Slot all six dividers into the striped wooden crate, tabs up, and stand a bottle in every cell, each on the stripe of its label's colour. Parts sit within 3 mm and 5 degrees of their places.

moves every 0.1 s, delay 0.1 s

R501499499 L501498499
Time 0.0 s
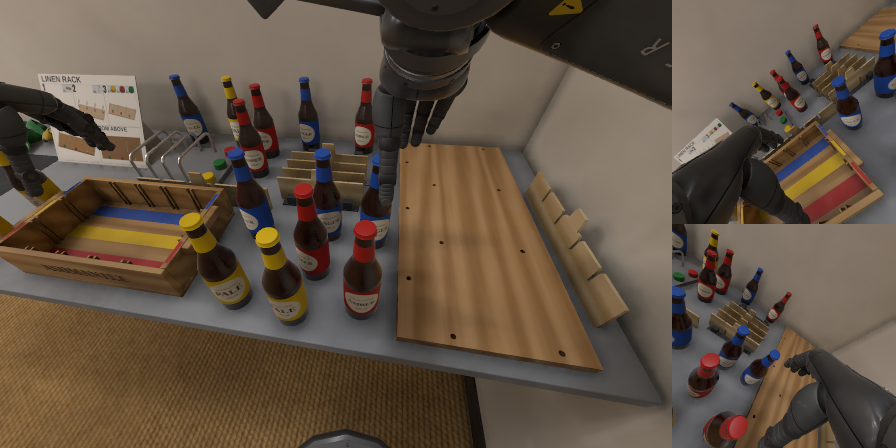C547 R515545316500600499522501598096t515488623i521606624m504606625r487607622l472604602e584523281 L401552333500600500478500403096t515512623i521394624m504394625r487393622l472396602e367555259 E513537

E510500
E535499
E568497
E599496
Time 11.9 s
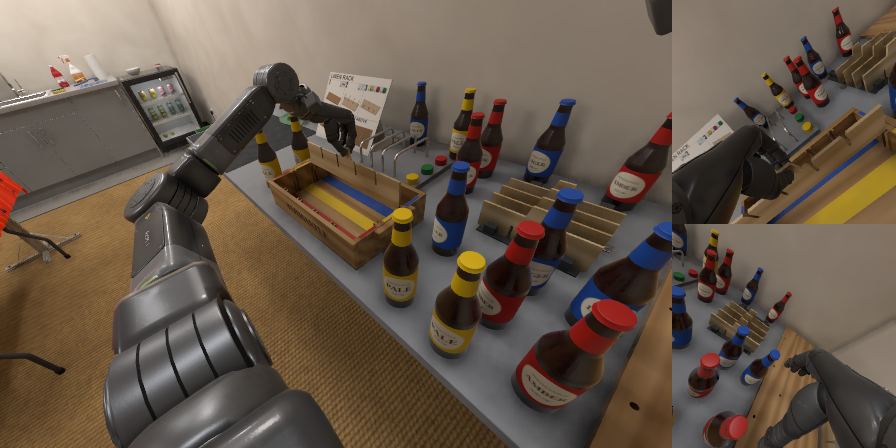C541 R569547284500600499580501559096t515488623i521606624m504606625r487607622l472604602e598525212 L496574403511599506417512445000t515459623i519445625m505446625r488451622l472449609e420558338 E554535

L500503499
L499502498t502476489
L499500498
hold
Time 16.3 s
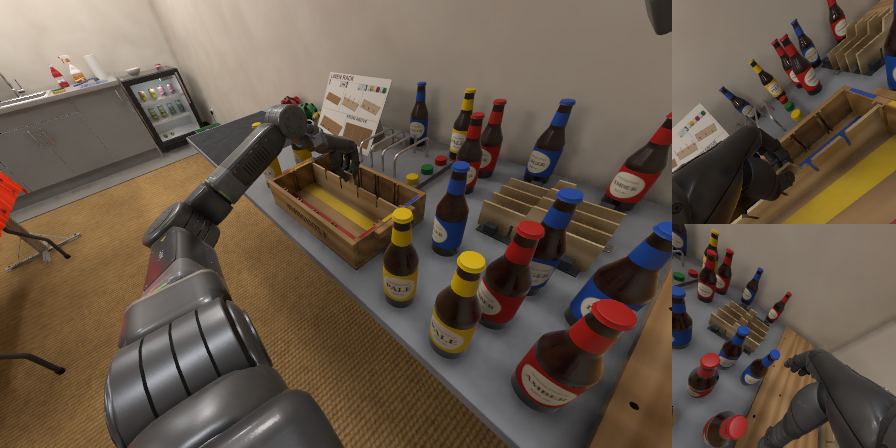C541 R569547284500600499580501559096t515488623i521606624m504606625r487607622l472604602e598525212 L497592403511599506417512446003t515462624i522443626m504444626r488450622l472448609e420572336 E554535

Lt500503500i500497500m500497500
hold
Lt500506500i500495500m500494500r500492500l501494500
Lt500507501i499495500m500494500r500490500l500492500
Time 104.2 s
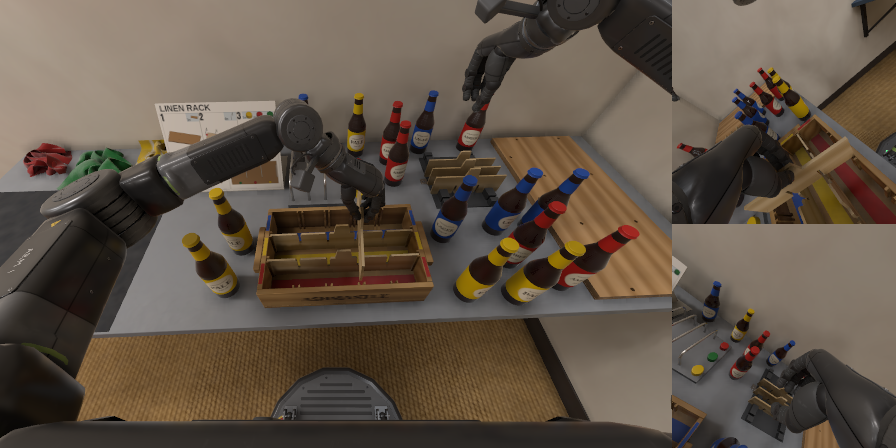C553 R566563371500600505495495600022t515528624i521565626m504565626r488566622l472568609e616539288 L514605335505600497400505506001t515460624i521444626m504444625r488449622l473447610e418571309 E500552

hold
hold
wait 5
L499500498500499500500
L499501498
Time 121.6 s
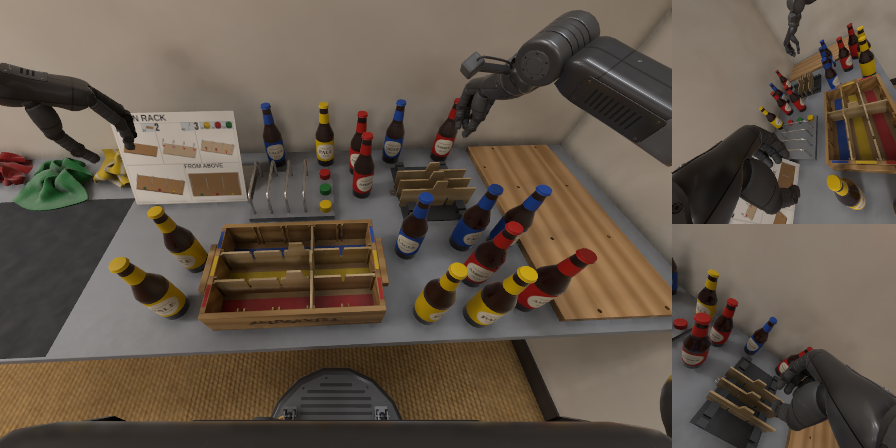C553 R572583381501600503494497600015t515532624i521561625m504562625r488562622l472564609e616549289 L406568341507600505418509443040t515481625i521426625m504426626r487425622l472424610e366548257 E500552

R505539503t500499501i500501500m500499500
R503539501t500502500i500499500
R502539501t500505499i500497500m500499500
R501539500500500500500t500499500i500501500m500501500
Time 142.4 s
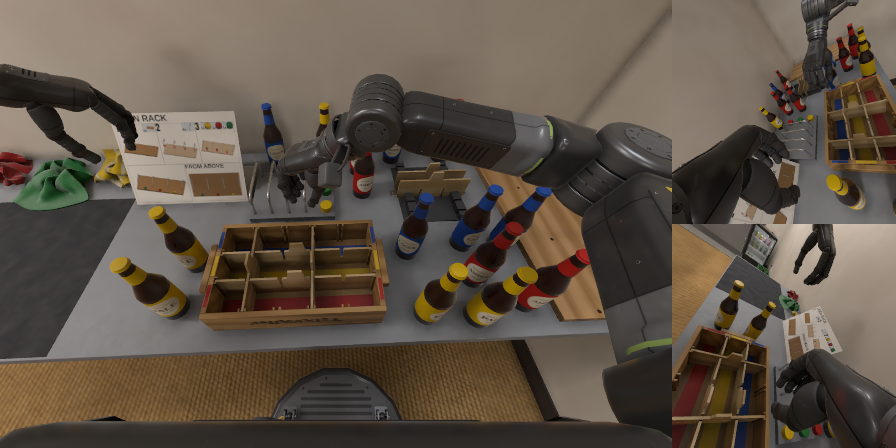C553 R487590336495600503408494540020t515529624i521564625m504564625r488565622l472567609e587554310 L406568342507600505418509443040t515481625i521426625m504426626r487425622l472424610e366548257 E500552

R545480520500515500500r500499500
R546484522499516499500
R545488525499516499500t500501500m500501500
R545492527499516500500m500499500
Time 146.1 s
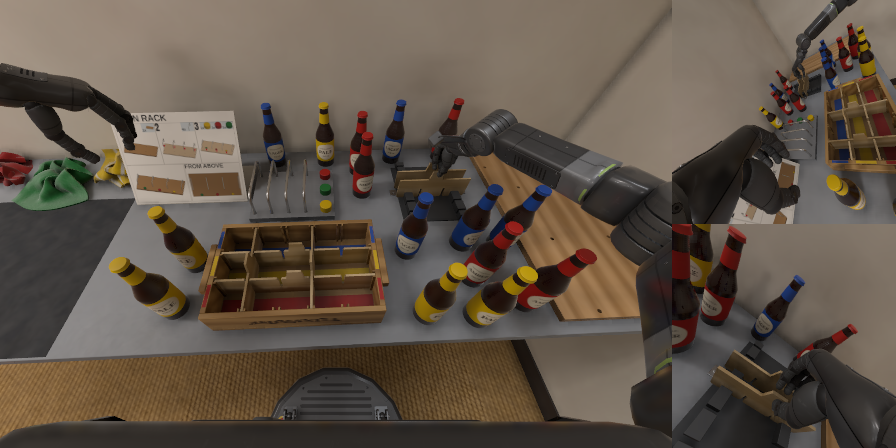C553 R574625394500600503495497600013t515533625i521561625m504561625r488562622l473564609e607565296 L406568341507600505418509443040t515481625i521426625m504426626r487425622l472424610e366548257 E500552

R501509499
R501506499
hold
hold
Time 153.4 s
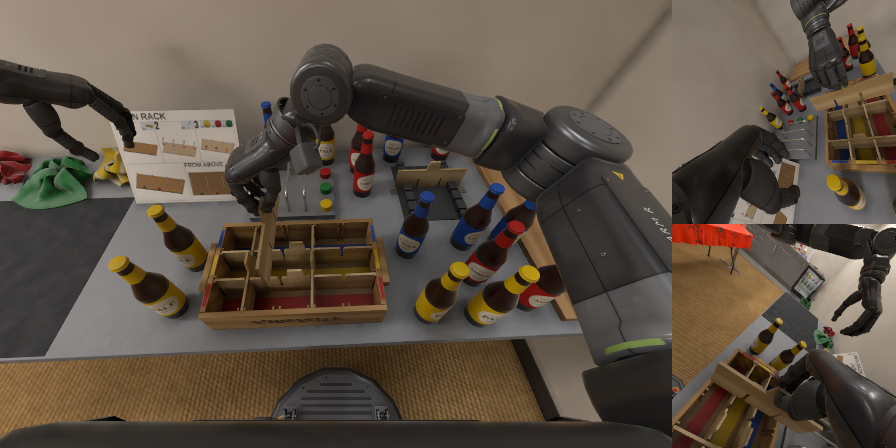C553 R469585322497600500400498495000t515540625i521555626m504556626r488549622l472551609e570553315 L406568341507600505418509443040t515481625i521426625m504426626r487425622l472424610e366548257 E500552

R500530498500500501500
R501529499
R501527499
R502522499
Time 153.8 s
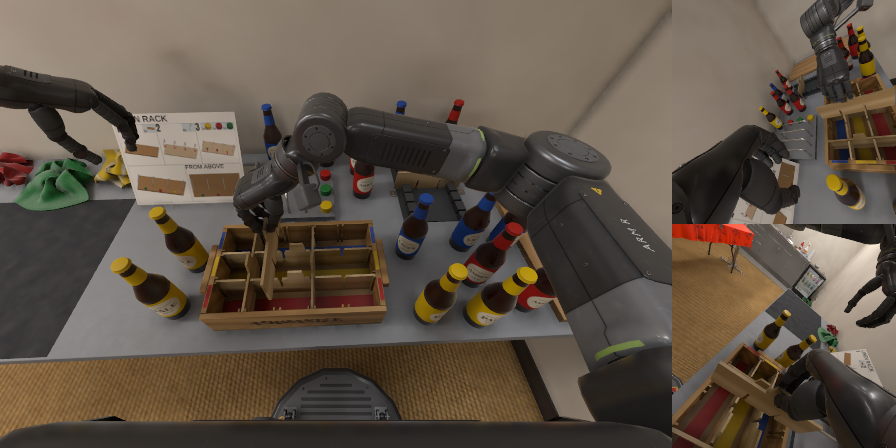C553 R468598322497600500400497495000t515540625i521555626m504556626r488549622l472551609e571560314 L406569342507600505418509443040t515481625i521426625m504426626r487425622l472424610e366548257 E500552

R502516499
R501507499
R501502499
hold
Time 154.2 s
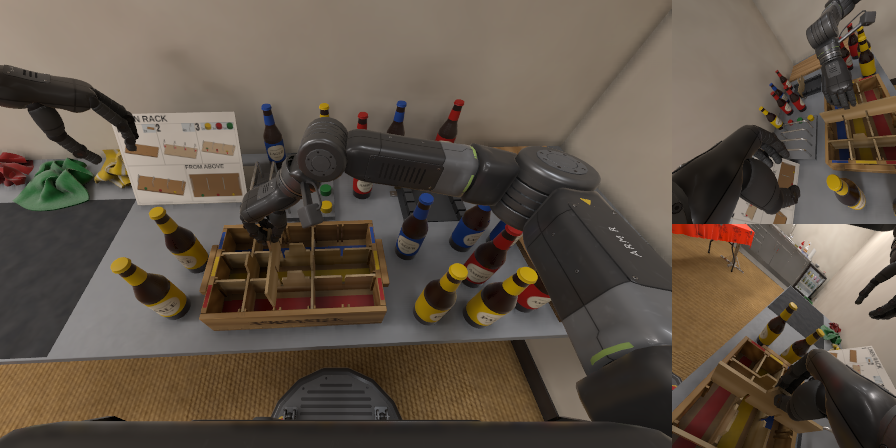C553 R469605322497600500400497495000t515540625i521555626m504556626r488549622l472551609e571565314 L406568342507600505418509443040t515481625i521426625m504426626r487425622l472424610e366548257 E500552

R501499499
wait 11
R502501499501500501500
R503503499502500501500
R504505499502500502500
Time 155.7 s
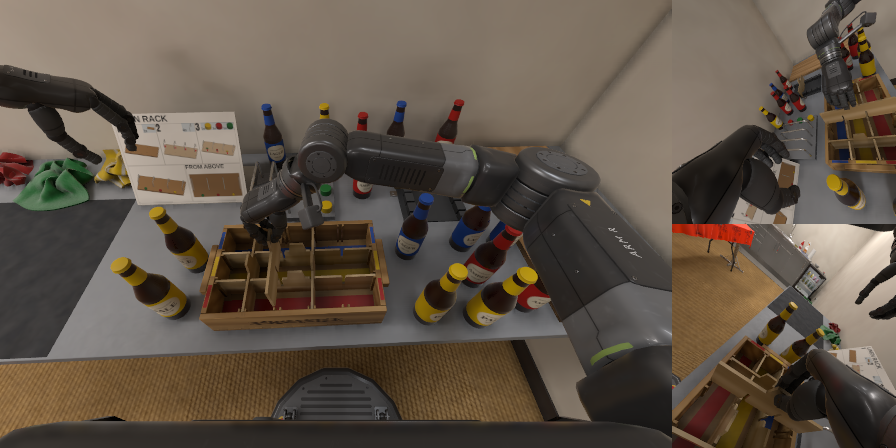C553 R469606322496600501400496495000t515540625i521555626m504556626r488549622l472551609e571565313 L406569342507600505418509443040t515481625i521426625m504426626r487425622l472424610e366548257 E500552

R504504498502499502500
hold
hold
hold
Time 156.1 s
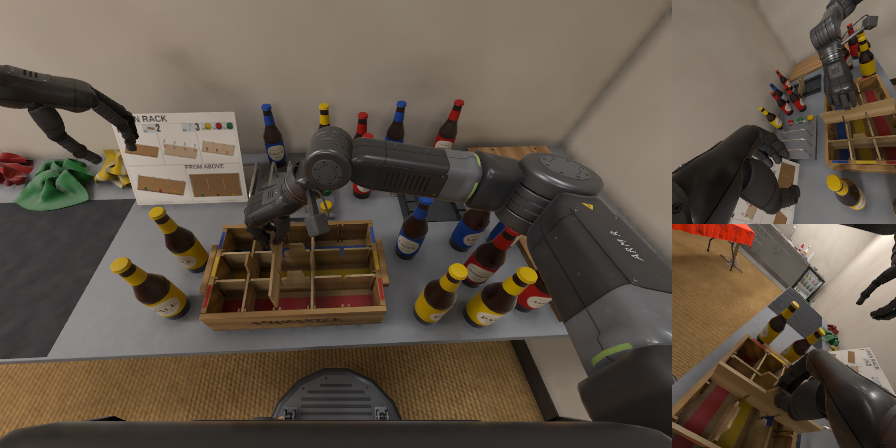C553 R470608322494600503400494494000t515540625i521555626m504556626r488549622l472551609e573566313 L406568342507600505418509443040t515481625i521426625m504426626r487425622l472424610e366548257 E500552

hold
R501499499
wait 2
R501499499
hold
R501500499
R501501499
R501503499501501501500e500499501
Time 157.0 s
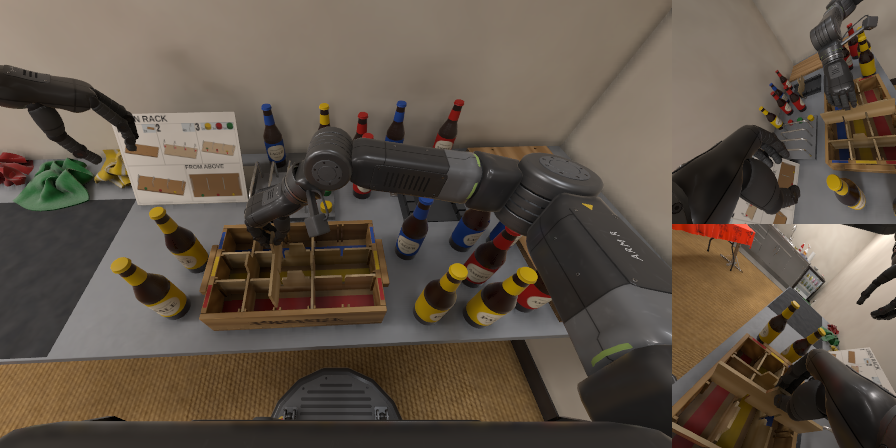C553 R470608322494600503400494494000t515540625i521555626m504556626r488549622l472551609e573567313 L406568342507600505418509443040t515481625i521426625m504426626r487425622l472424610e366548257 E500552

R501503499
R501503499
R501503499
R501503499
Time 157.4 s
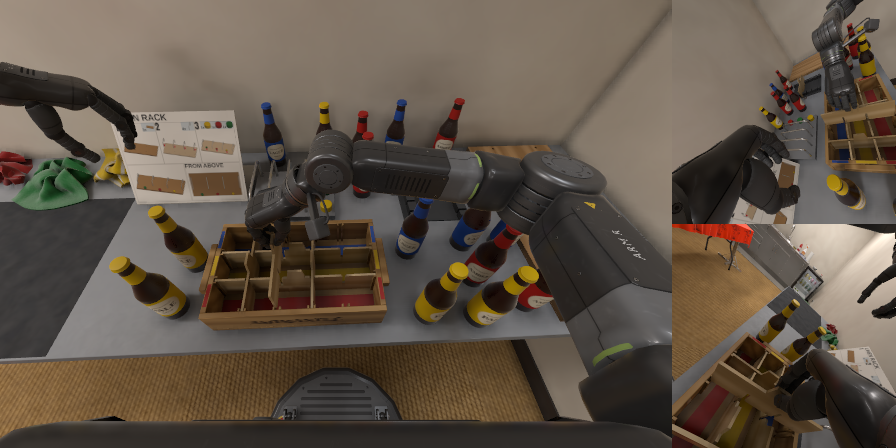C553 R469609322493600504400494495000t515540625i521555626m504556626r488549622l472551609e574566313 L406568341507600505418509443040t515481625i521426625m504426626r487425622l472424610e366548257 E500552

R501503499
R501502499
R501503498
R501502499
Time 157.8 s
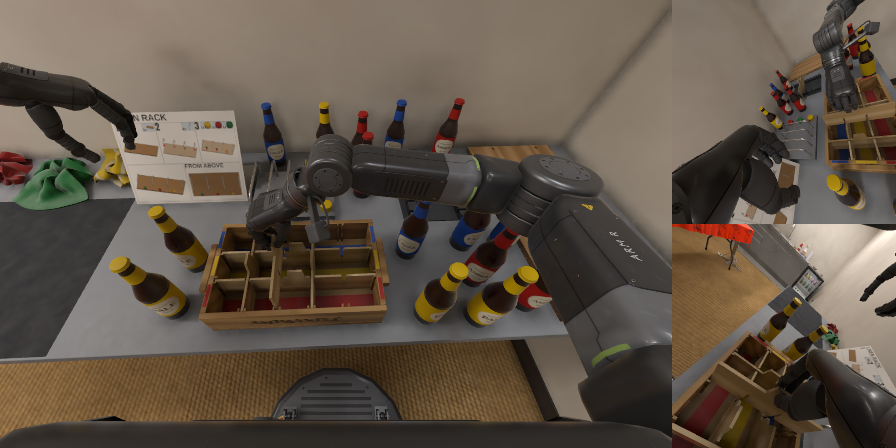C553 R469610322494600504400494495000t515540625i521555626m504556626r488549622l472551609e574567313 L406568341507600505418509443040t515481625i521426625m504426626r487425622l472424610e366548257 E500552

R501502499499500500500
R501502500
R501502500499500500500
R501503501499500500500
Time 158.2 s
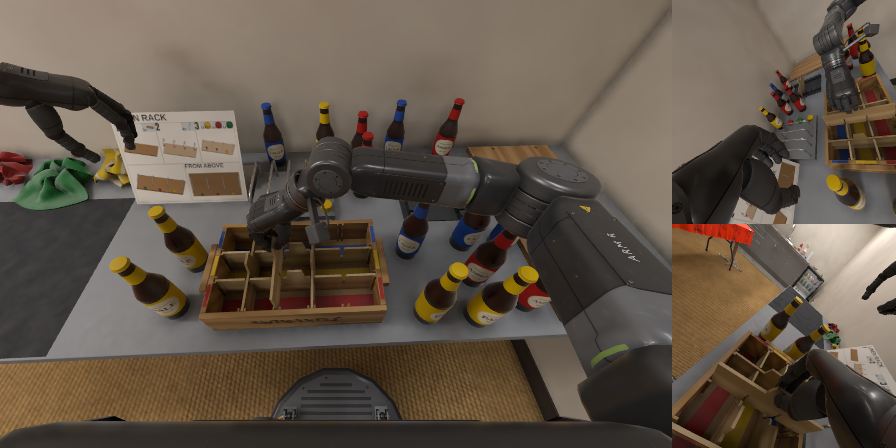C553 R469612322494600503400494495000t515540625i521555626m504556626r488549622l472551609e573568312 L406568341507600505418509443040t515481625i521426625m504426626r487425622l472424610e366548257 E500552

R501504502
R501504502499500500500i499490496
R502505503
R502505502499500500500
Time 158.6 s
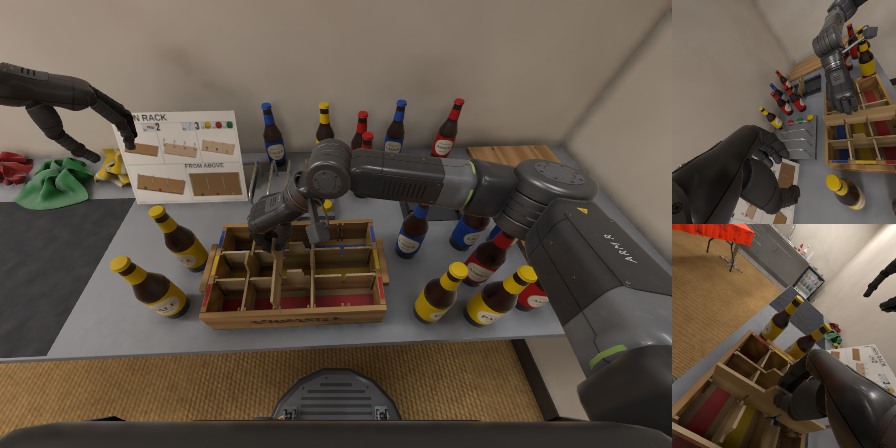C553 R469613322494600501400494495000t516541625i521555626m504556626r488549622l472551609e573569313 L406568342507600505418509443040t515481625i521426625m504426626r487425622l472424610e366548258 E500552

R502505503499501500500
R501504502
R501503502499500500500
hold
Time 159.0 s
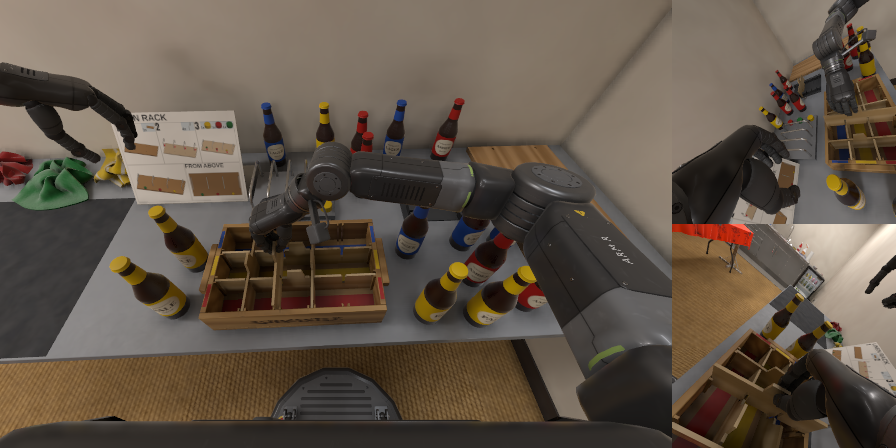C553 R469615322494600500400494495000t516541625i521554626m504555626r488549622l472551609e573570312 L406568342507600505418509443040t515481625i521426625m504426626r487425622l472424610e366548258 E500552

hold
Rt499513495m501496498
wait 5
Rt498513495
hold
R501500502
R501499502
R501498502
R502497502499500501500
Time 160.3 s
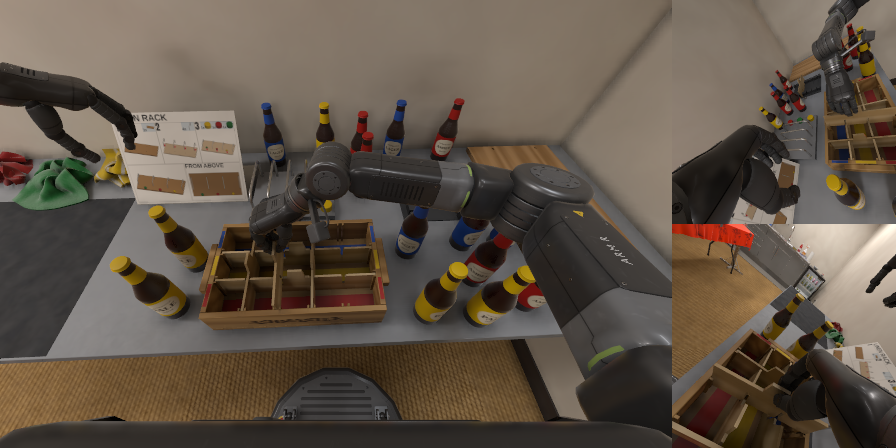C553 R469615322494600499400494495000t516541624i521554626m504556625r488549622l472551609e573570312 L406568342507600505418509443040t515481625i521426625m504426626r487425622l472424610e366548258 E500552

R502496502498500501500
R501496502497500500500
R501496502497500500500
R501496502497500500500
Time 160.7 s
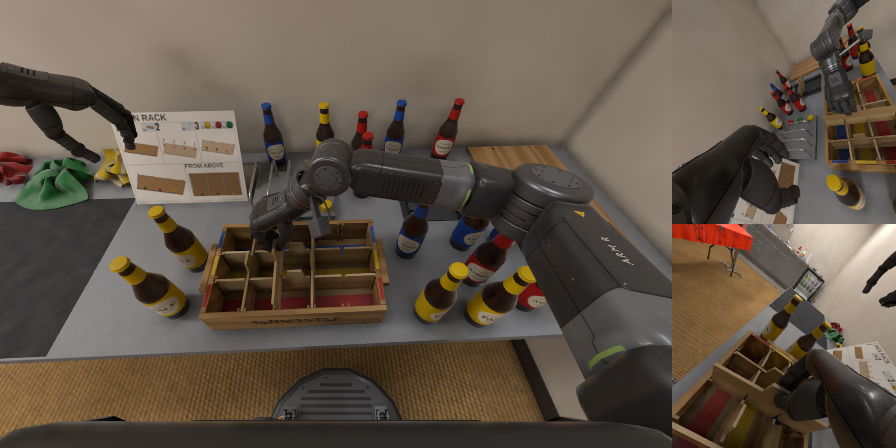C553 R469614323493600497400493495000t516541624i521554626m504556625r488549622l472551609e573570312 L406568341507600505418509443040t515481625i521426625m504426626r487425622l472424610e366548257 E500552

R501496502497500500500t497513495
R501496502497500500500
R501497502497500500500
R501498501497500500500
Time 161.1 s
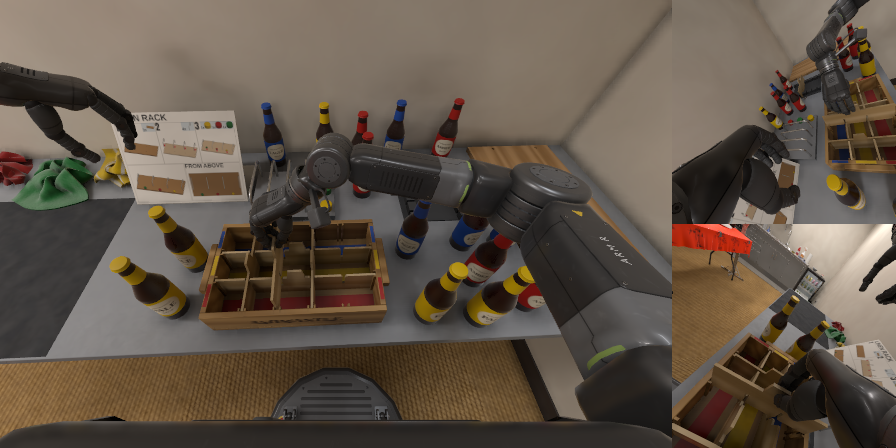C553 R469612323493599492400493495000t515541624i521554626m504556625r488549622l472551609e572570312 L406568341507600505418509443040t515481625i521426625m504426626r487425622l472424610e366548257 E500552

hold
hold
R501499500
hold
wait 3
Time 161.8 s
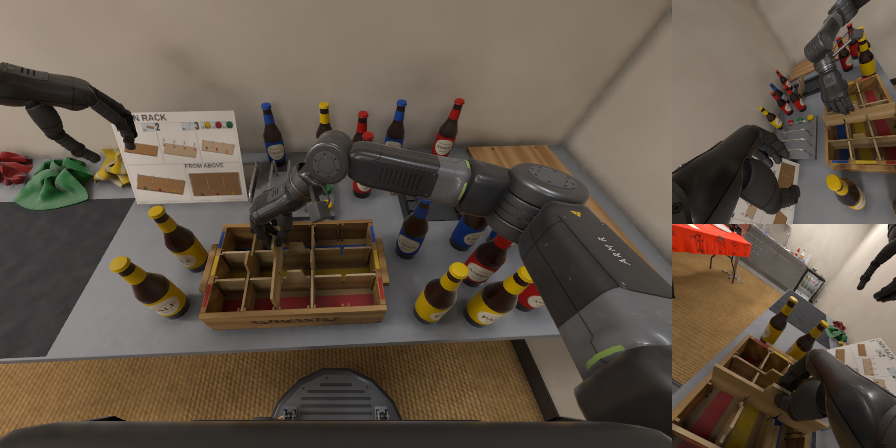C553 R469612324493599490400493495000t515541624i521554626m504556625r488549622l472551609e572571312 L406568342507600505418509443040t515481625i521426625m504426626r487425622l472424610e366548257 E500552

R500499499
R500499498499500499500
hold
R501499498499500499500
R501499498
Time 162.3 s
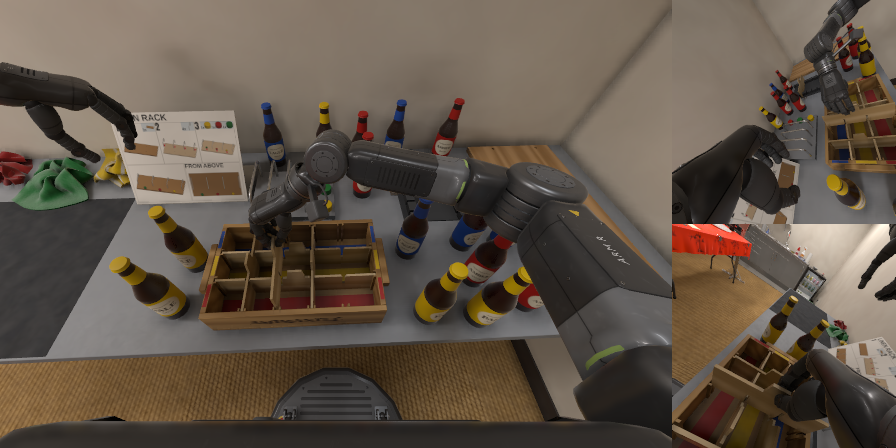C553 R469612323494599489400494496000t514541624i520554626m504556626r488549622l472551609e571570312 L406568341507600505418509443040t515481625i521426625m504426626r487425622l472424610e366548257 E500552

hold
hold
hold
Rt500513495
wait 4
R501500498
R502501498
R503502499
hold
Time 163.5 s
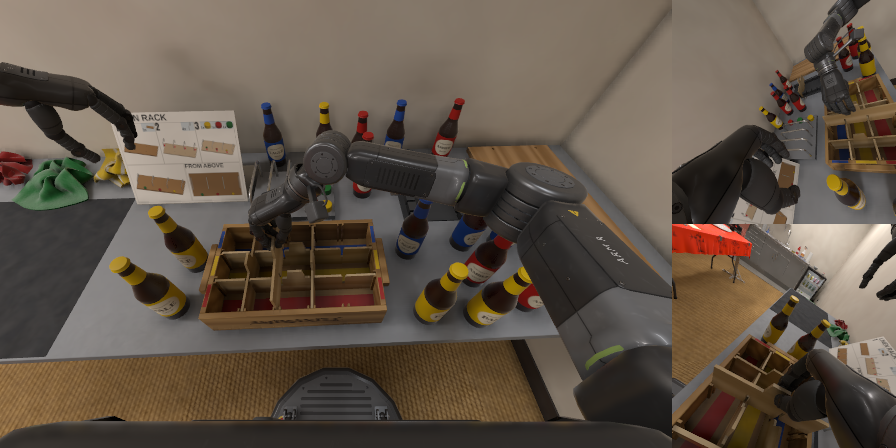C553 R469613323495599488400494495000t514541624i520554626m504556625r488549622l472551609e571570312 L406568341507600505418509443040t515481625i521426625m504426626r487425622l472424610e366548257 E500552

R502501499
R501502499
R501502499499500500500
R501502500
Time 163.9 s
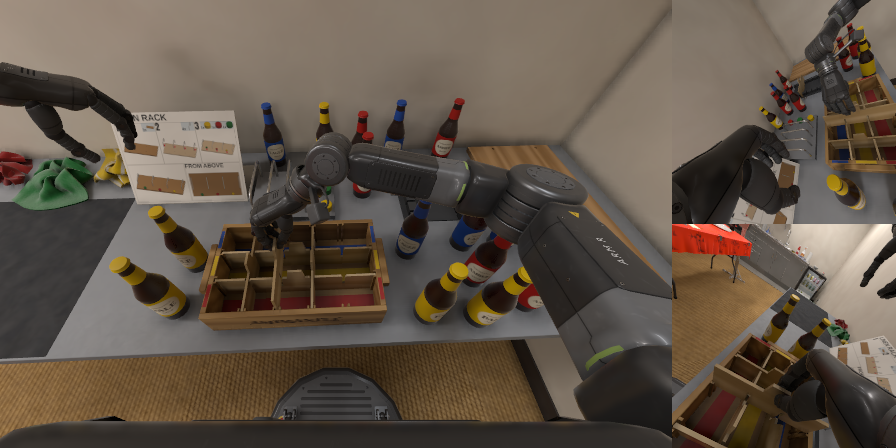C553 R470614323495599488400494496000t514541624i520554626m504556625r488549622l472551609e571571312 L406568341507600505418509443040t515481625i521426625m504426626r487425622l472424610e366548257 E500552

R501502500499500500500
hold
R501500500
hold
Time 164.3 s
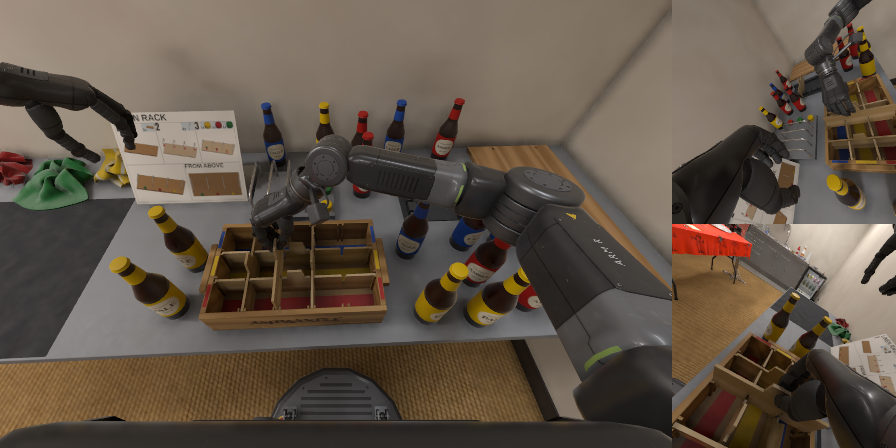C553 R470615323495599487400494496000t514541624i520554626m504556625r488549622l472551609e571572312 L406568341507600505418509443040t515481625i521426625m504426626r487425622l472424610e366548257 E500552

hold
R501499499
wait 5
Rt501513495i500492497
hold
R501499499
R500501499499500500500
R500503500
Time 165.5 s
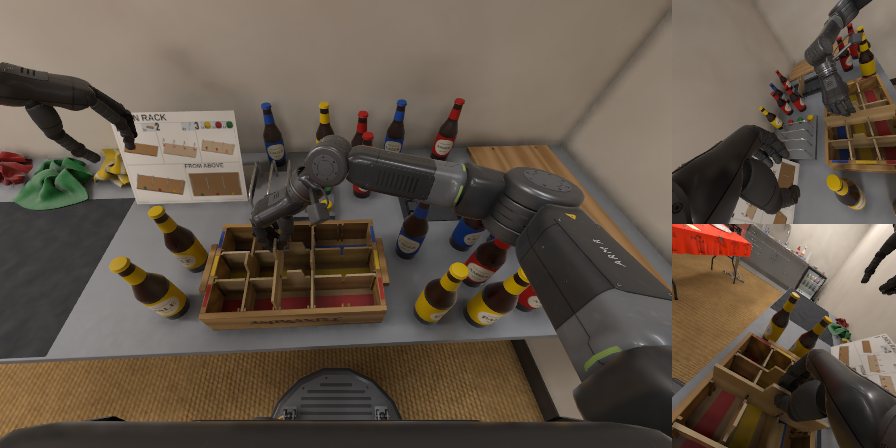C553 R470615324495599487400494496000t515541624i521554626m504556625r488549622l472551609e571572312 L406568341507600505418509443040t515481625i521426625m504426626r487425622l472424610e366548257 E500552

R500505501
R500506501499499500500
R500507500
R500507499
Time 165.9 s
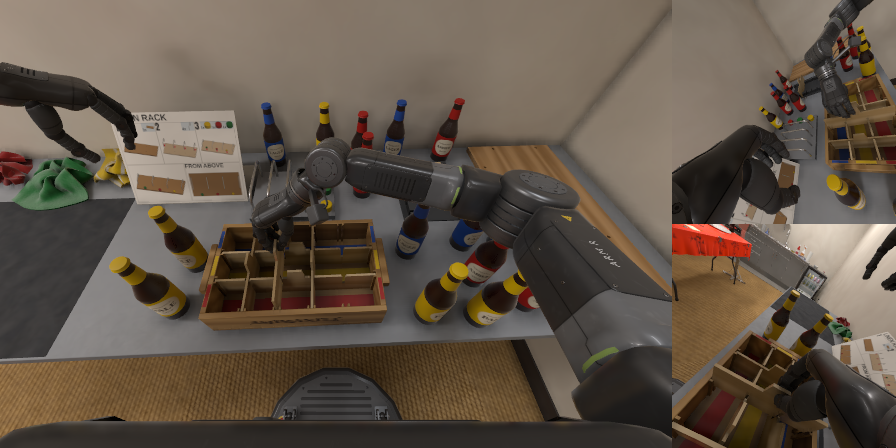C553 R469617324495599486400494496000t515541624i521554626m504556626r488549622l472551609e570573312 L406568341507600505418509443040t515481625i521426625m504426626r487425622l472424610e366548257 E500552

R501508499
R501509499500500500500
R501510499
R501511499e498502500
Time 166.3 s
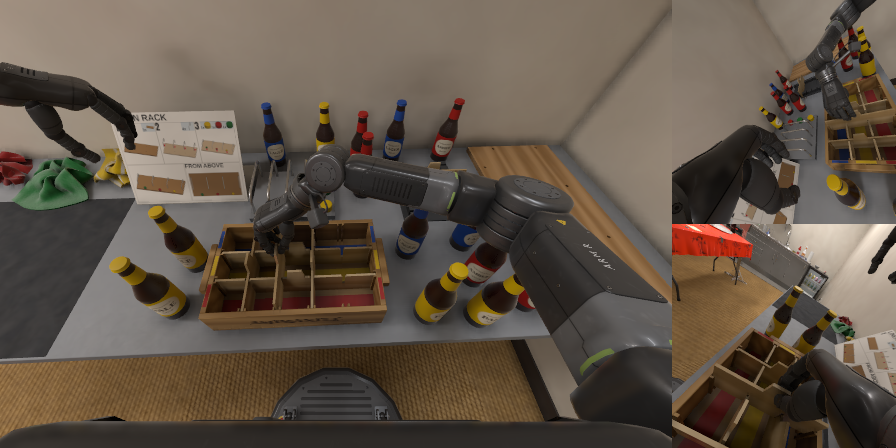C553 R469620324495599485400494495000t515541624i521554626m504556625r488549622l472551609e569575311 L406568341507600505418509443040t515481625i521426625m504426626r487425622l472424610e366548257 E500552

R501510499
R501509499
R501509499
R501508499
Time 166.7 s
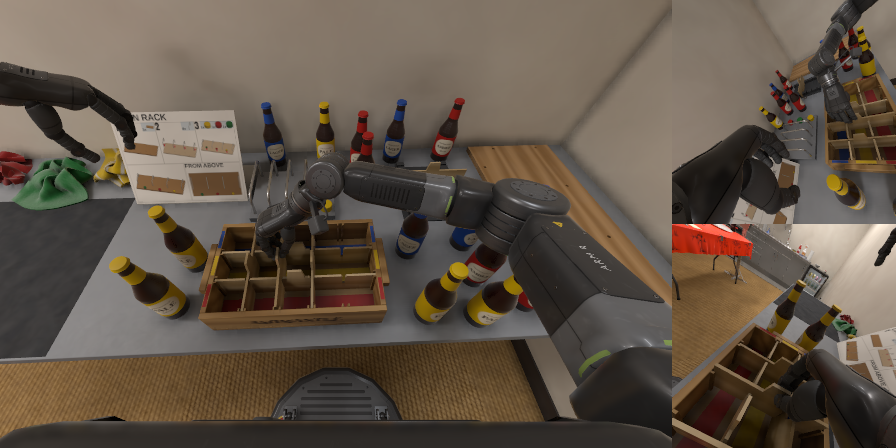C553 R469624324495599485400494495000t515541624i521554626m504556625r488549622l472551609e569577311 L406568341507600505418509443040t515481625i521426625m504426626r487425622l472424610e366548257 E500552

R501506499
R501504499
R501504499
R501503499
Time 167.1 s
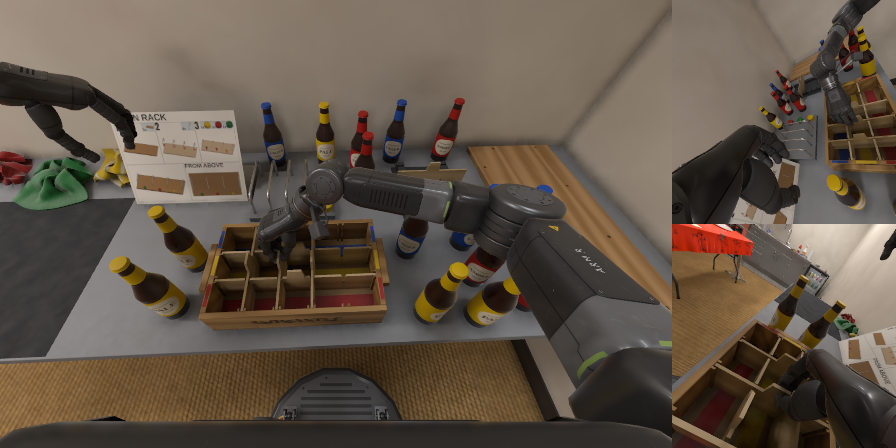C553 R469628324495599485400494495000t515541624i521554626m504556625r488549622l472551609e569578310 L406568341507600505418509443040t515481625i521426625m504426626r487425622l472424610e366548257 E500552

R501502499
R501502499
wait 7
R501501499
R501500499t501510497i500494498m500497499
Rt500503499i500498499m500499500
Rt500499500i500501500m500501500r500501500l500501500
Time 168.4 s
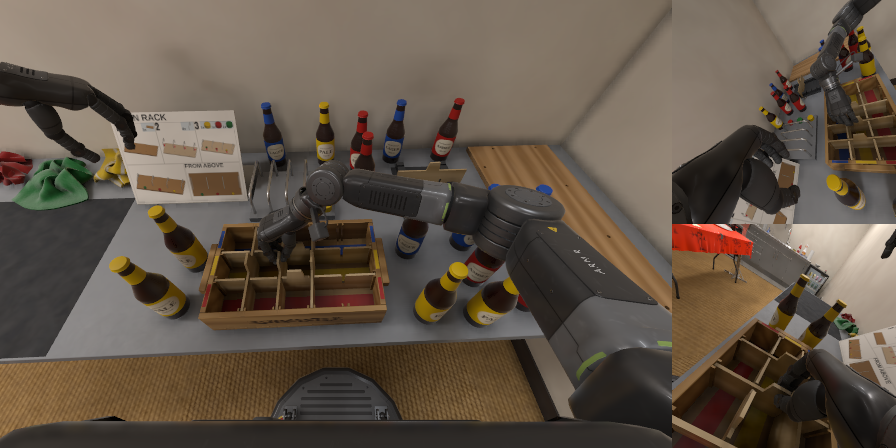C553 R469629324495599485400494495000t515540624i521555626m504556626r488549622l472551609e569579310 L406568341507600505418509443040t515481625i521426625m504426626r487425622l472424610e366548257 E500552

R502500499t500499500i500501500m500501500r500502500l500502500
Rt500499500i500502500m500502500r500503500l500503500
Rt500498500i500502500m500503500r500503500l500503500
Rt500494500i500506500m500506500r500507500l499507500
Rt500491500i500508500m500507500r500514500l501510500
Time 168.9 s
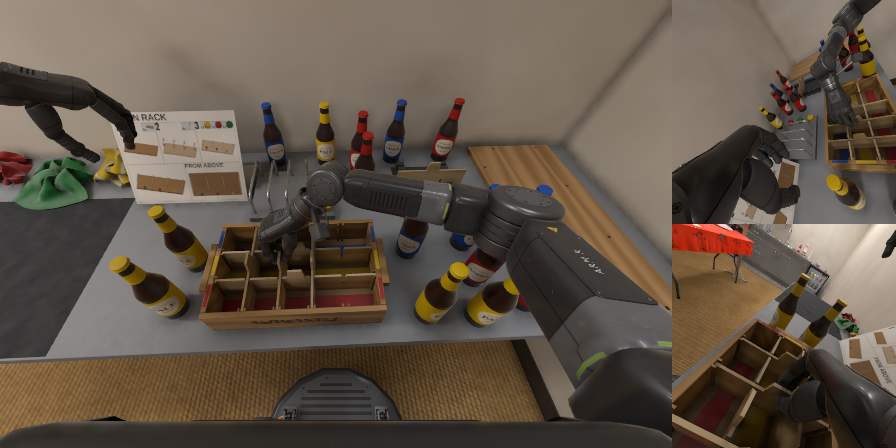C553 R469629324495599485400494495004t515538625i521557626m504558626r488551622l472553609e569579310 L406568341507600505418509443040t515481625i521426625m504426626r487425622l472424610e366548257 E500552

Rm500505500l500509500
Rl500507500
Ri500501500l500505500
hold
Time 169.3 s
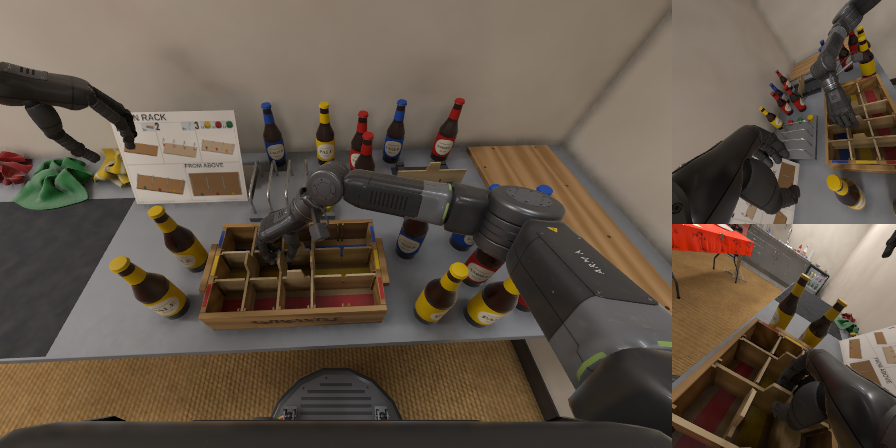C553 R469629324495599485400494495020t515530625i521565626m504564626r488564622l472564609e569579310 L406568341507600505418509443040t515481625i521426625m504426626r487425622l472424610e366548257 E500552

hold
hold
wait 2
R500493499
R500486499
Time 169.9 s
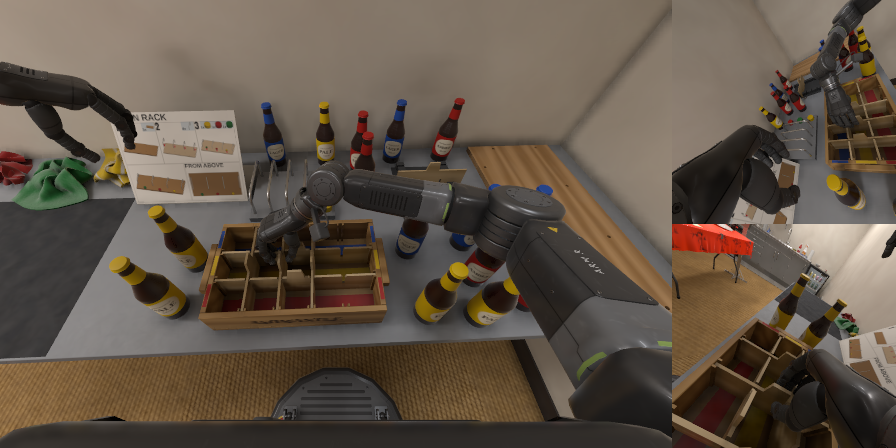C553 R469629324495599485400494495020t515529625i521565626m504564626r488565622l472567609e569579310 L406568341507600505418509443040t515481625i521426625m504426626r487425622l472424610e366548257 E500552

R500477499
R501473499
R502470500
R504470501500501500500
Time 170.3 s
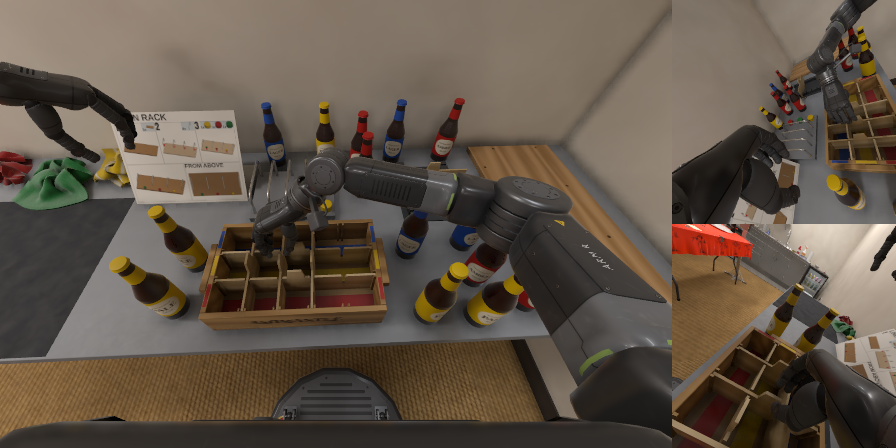C553 R469620324495599485400494495020t515529625i521565626m504564626r488565622l472567609e569576311 L406568341507600505418509443040t515481625i521426625m504426626r487425622l472424610e366548257 E500552

R509469503501504500500
R515469505502508499500e516477502
R523468510503513499500
R529469513503516499500
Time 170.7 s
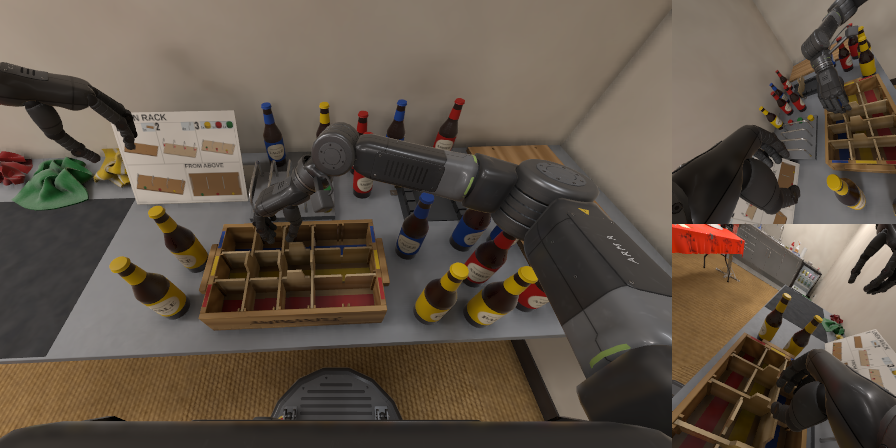C553 R473609326495599487400495503020t515529625i521565626m504564626r488565622l472567609e573569312 L406568341507600505418509443040t515481625i521426625m504426626r487425622l472424610e366548257 E500552

R532470514504517499500
R533470515504517498500
R532470515504517498500
R532471515504518498500
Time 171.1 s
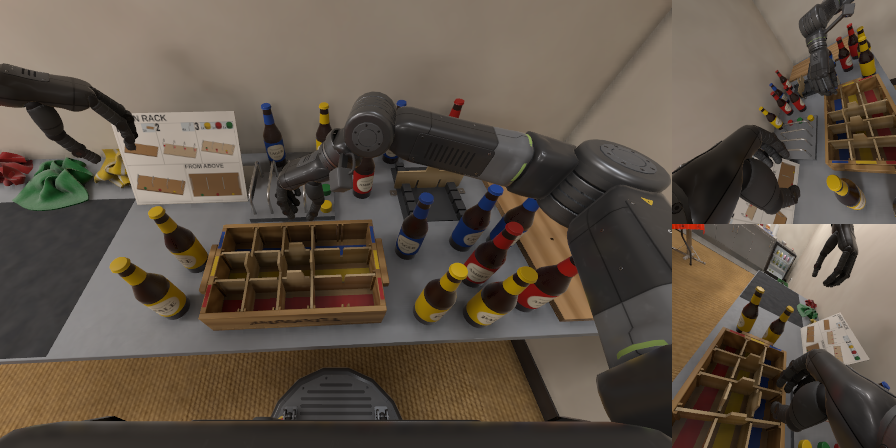C553 R485597333494600494403496525020t515529625i521565626m504564626r488565622l472567609e585560310 L406568341507600505418509443040t515481625i521426625m504426626r487425622l472424610e366548257 E500552

R532473516504518499500
R533475518504517499500e523480490
R535479520504517499500
R536482521503517498500t500501500i500499500m500499500r500499500
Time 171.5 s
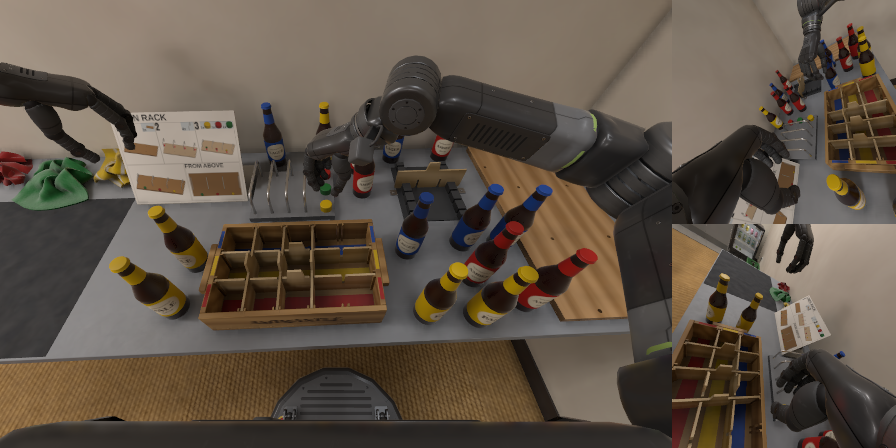C553 R498586340495600500412495548020t515529625i521565626m504564626r488565622l472567609e595552306 L406567341507600505418509443040t515481625i521426625m504426626r487425622l472424610e366547257 E500552

R538485525502517499500
R540488529501516499500l500499500
R541493532500515500500
R541497532500515499500i500499500r500499500
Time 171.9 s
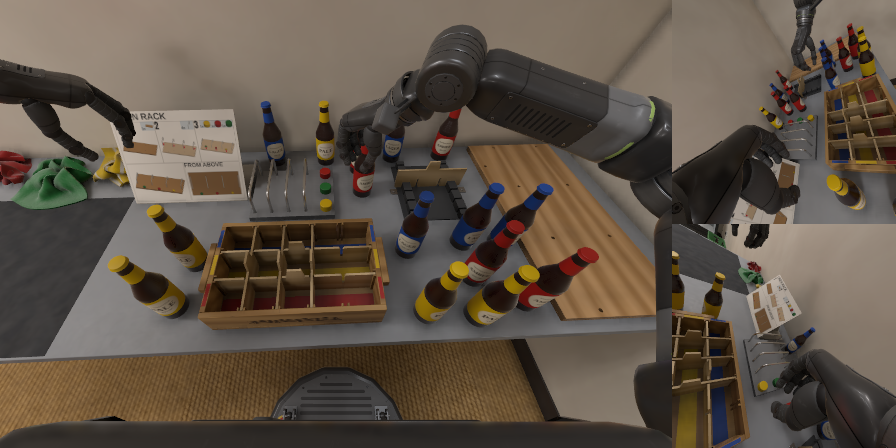C553 R512581350497600504425495566019t515530625i521564626m504564626r488564622l472566609e603548302 L406567341507600505418509443040t515481625i521426625m504426626r487425622l472424610e366548257 E500552

R541501533500515499500e510498492
R540503534500515500500t500501500m500499500l500499500
R540503534500515500500
R541505533500515500500i500499500
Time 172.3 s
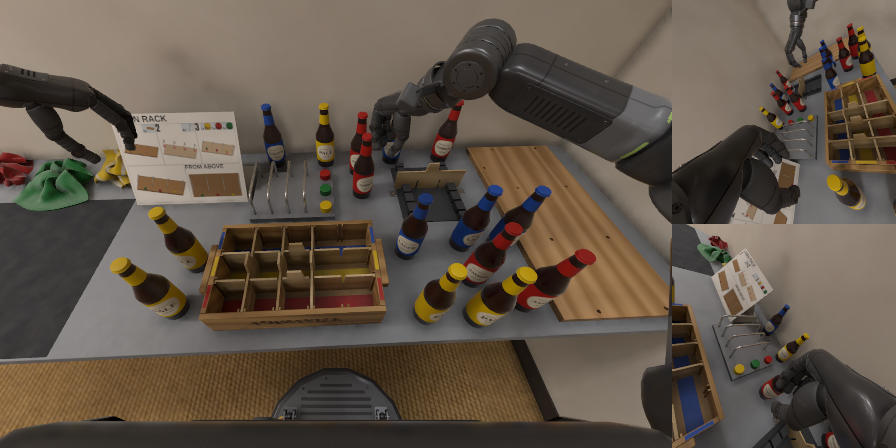C553 R528583364498600504440496580018t515530625i521563626m504563626r488563622l472565609e607549299 L406568342507600505418509443040t515481625i521426625m504426626r487425622l472424610e366548257 E500552

R541503533500514500500
R541502534500515500500t500501500m500499500r500499500
R540501534501515499500
R540502534501515499500l500499500e497497502
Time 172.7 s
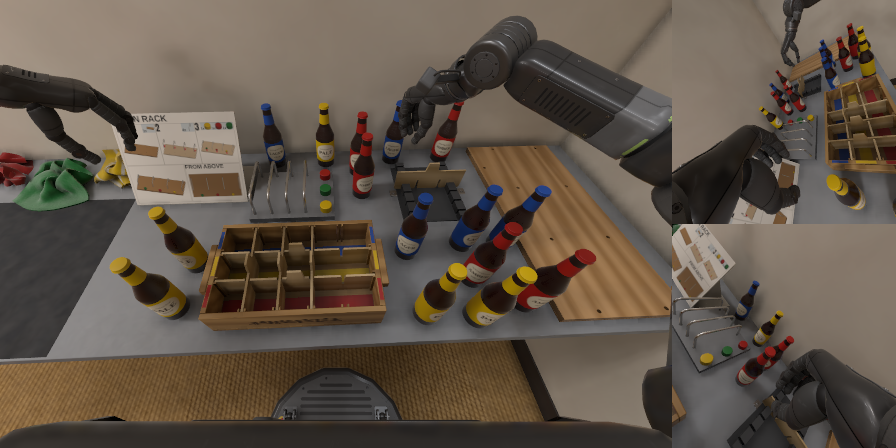C553 R544584378499600503458497591016t515531625i521562626m504562626r488563622l472565609e608550297 L406568342507600505418509443040t515481625i521426625m504426626r487425622l472424610e366548257 E500552

R540502533500514500500
R541502534500515500500t500501500i500499500m500499500r500499500l500499500
R541505534500515500500
R539509533501515499500
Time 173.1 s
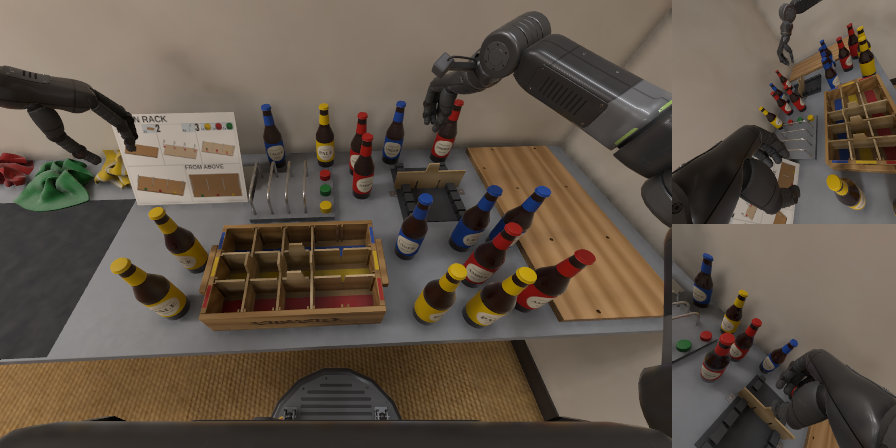C553 R557586390499600503474497597015t515532625i521562626m504562626r488562622l472564609e606549299 L406569342507600505418509443040t515481625i521426625m504426626r487425622l472424610e366548257 E500552

R533517528501513499500
R526525522501511499500
R517534513
R510537507
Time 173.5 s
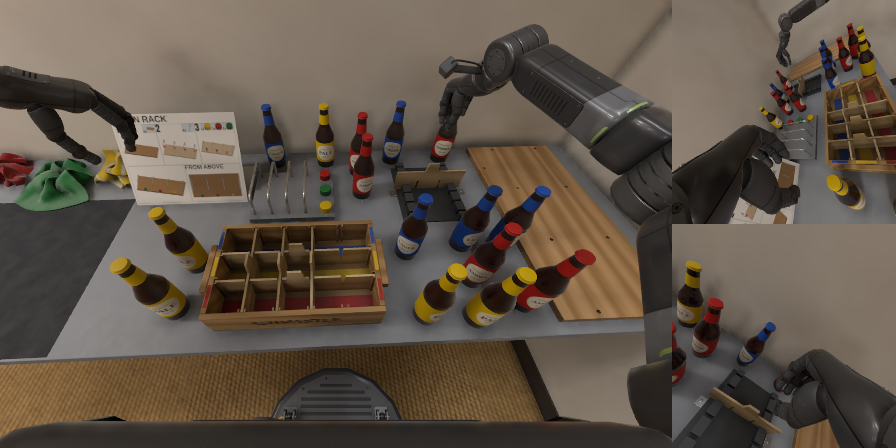C553 R572594402501600503494497600013t515533625i521561626m504561626r488562622l472564609e601552303 L406569341507600505418509443040t515481625i521426625m504426626r487425622l472424610e366548257 E500552

R504540502e498516501
R502539500
R501540499
R500538499
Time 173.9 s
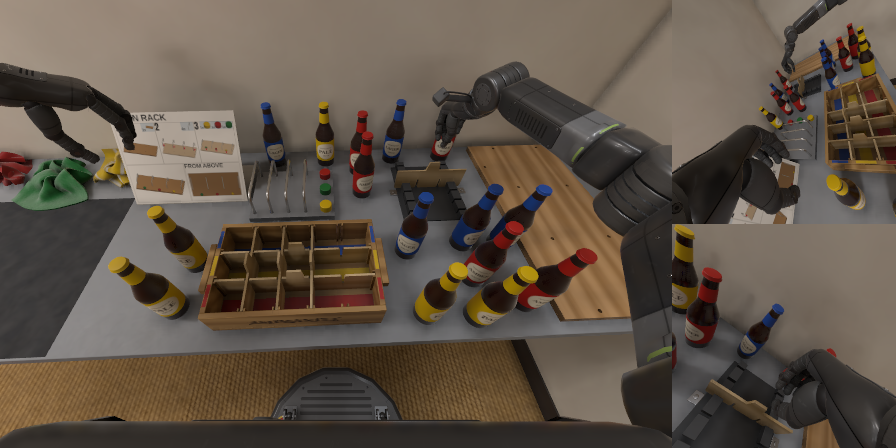C553 R573607404501600503494497600013t515533625i521561626m504561626r488562622l472564609e599557303 L406568341507600505418509443040t515481625i521426625m504426626r487425622l472424610e366548257 E500552

R500531498
R500523498
R501512499
hold
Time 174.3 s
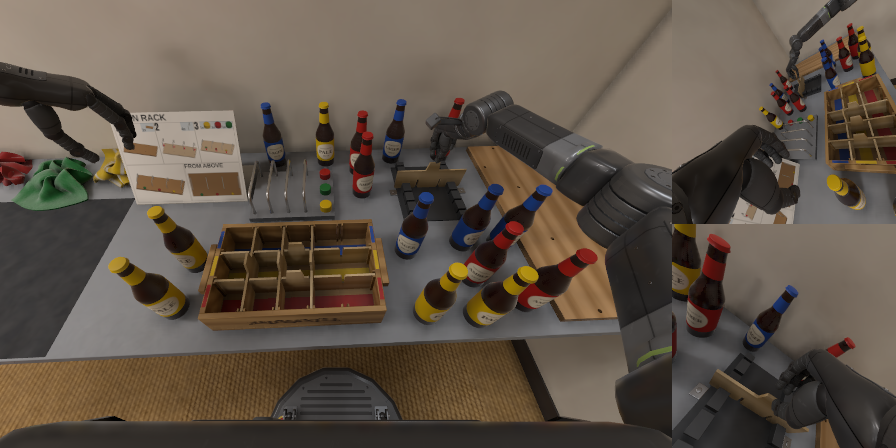C553 R573620403501600503494497600013t515533625i521561626m504561626r488562622l472564609e598564303 L406568341507600505418509443040t515481625i521426625m504426626r487425622l472424610e366548257 E500552

hold
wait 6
R501501499
R501505499
R502509499
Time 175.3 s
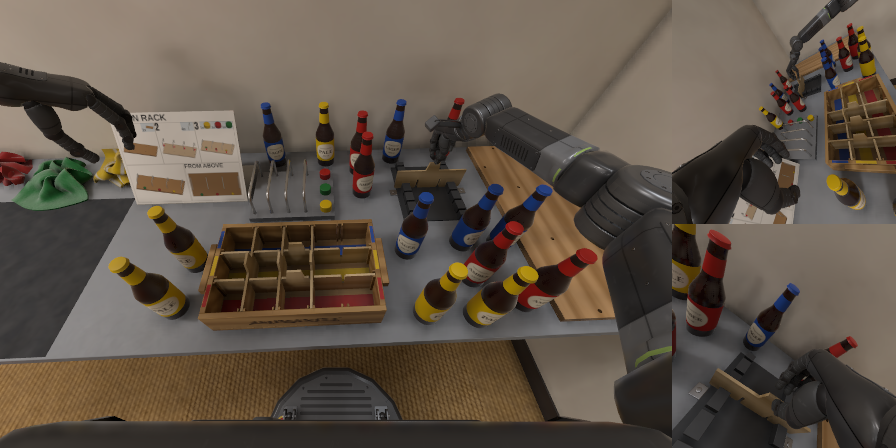C553 R573621404501600504494497600013t515533625i521561626m504561626r488562622l472564609e598565303 L406568341507600505418509443040t515481625i521426625m504426626r487425622l472424610e366548257 E500552

R502511499
R503511499
R503512499
R503510499
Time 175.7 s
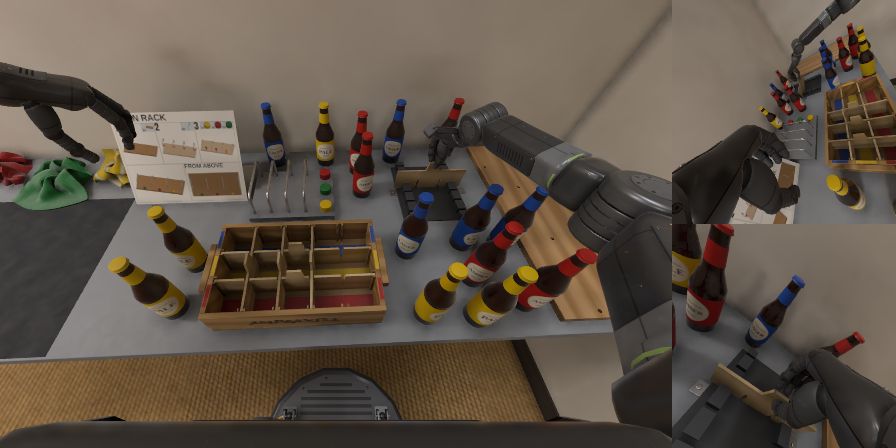C553 R574626404501600503494497600013t515533625i521561626m504561626r488562622l472564609e597567303 L406568341507600505418509443040t515481625i521426625m504426626r487425622l472424610e366548257 E500552

R501507499
hold
hold
R501499499
